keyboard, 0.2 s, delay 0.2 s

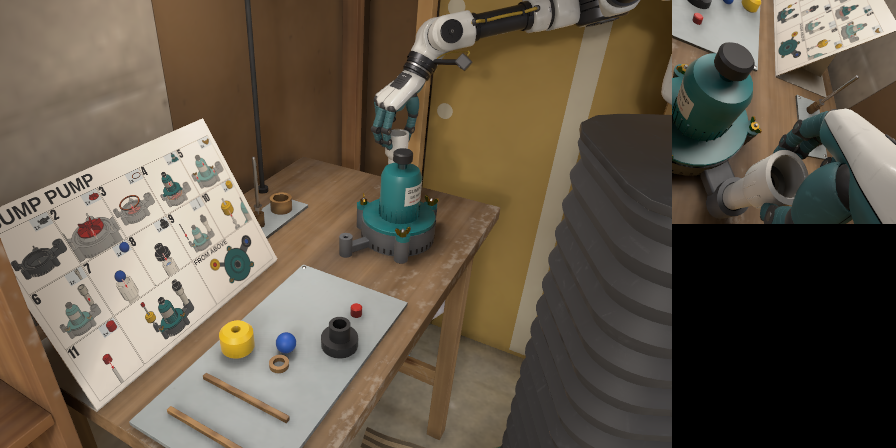R 131 442 1064, 0 100 0, -82 0 -58, 40, tips 14 19 124, 24 75 125, 6 74 125, -9 40 63, -21 39 57. Base. Camera 1410, 0 52 85, 100 0 0

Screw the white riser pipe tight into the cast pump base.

> d1 q12 z12 thumb -1 -5 0 index 0 6 0 middle 0 5 0
